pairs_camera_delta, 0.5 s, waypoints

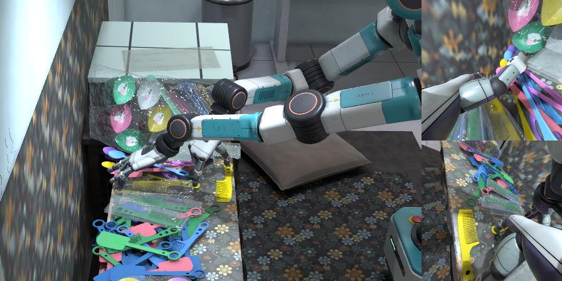R 0 86 1897, 10 77 63, -74 48 -47, 65, tips 15 -10 122, 16 104 118, 6 36 87, -8 32 79, -18 32 71. L -178 115 1859, -6 86 50, 99 10 -5, 66, tips 114 -42 49, 27 -140 92, 4 -105 123, -13 -106 120, -38 -121 81. Camera 1110, 3 -84 -54

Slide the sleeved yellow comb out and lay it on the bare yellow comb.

R: position x=+15 y=+3 z=+1 rotation rx=+0.0 ry=+0.0 rz=-0.1 grip=-1 thumb thumb_x=+0 thumb_y=+0 thumb_z=+0 index index_x=+0 index_y=+0 index_z=+0 middle middle_x=+0 middle_y=+0 middle_z=+0 ring ring_x=+0 ring_y=+0 ring_z=+0 little little_x=+0 little_y=+0 little_z=+1 | L: position x=+2 y=+4 z=+1 rotation rx=+0.0 ry=+0.3 rz=-0.7 grip=+1 thumb thumb_x=-1 thumb_y=+0 thumb_z=+1 index index_x=+0 index_y=+0 index_z=+0 middle middle_x=-1 middle_y=+0 middle_z=+0 ring ring_x=+0 ring_y=+0 ring_z=+0 little little_x=+0 little_y=+0 little_z=+0
